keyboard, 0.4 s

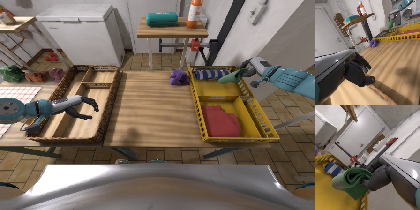R 452 378 457, -1 87 50, 0 -50 87, 10, tips 15 33 123, 21 57 124, 4 58 124. L -294 420 226, 40 92 -2, -50 20 -84, 25, tips 15 -27 124, 21 -67 126, 4 -67 126. Base. Head 0 57. Camera 582, 0 84 54, 100 0 0

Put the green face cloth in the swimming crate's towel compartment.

R> d36 f1 w13 x10 L> x1
